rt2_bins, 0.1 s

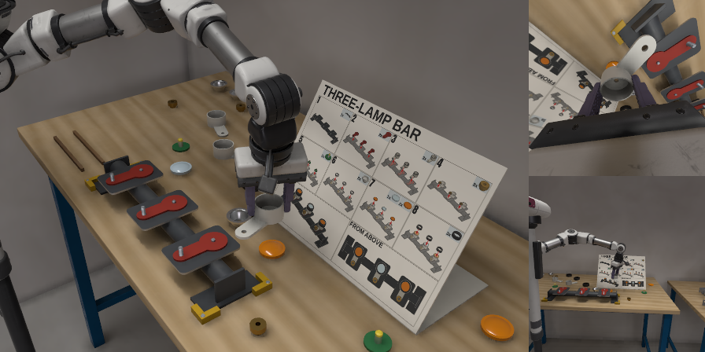R 516 -531 146, 9 17 -98, -89 46 0, 51. Base. Camera 45 -1159 711, 50 68 -54, 80 -60 -1

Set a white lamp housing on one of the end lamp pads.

0 128 128 128 128 128 128 160 126 139 128
